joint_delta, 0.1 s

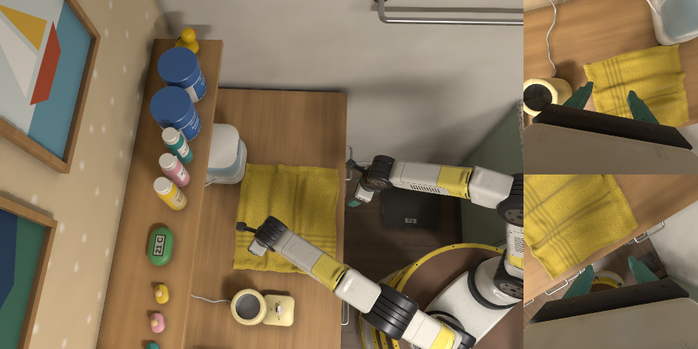R joints -19 23 4 100 -12 51 1, 593 21 1057, 16 9 -98, 46 -89 0, 76. L joints 16 27 1 80 -11 56 6, 680 370 1085, 24 8 -97, 31 -95 0, 76. Camera 387 450 2526, 30 -15 -94, -64 -76 -8

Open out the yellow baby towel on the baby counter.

R519523510493500469452496 L452525482483477466581496
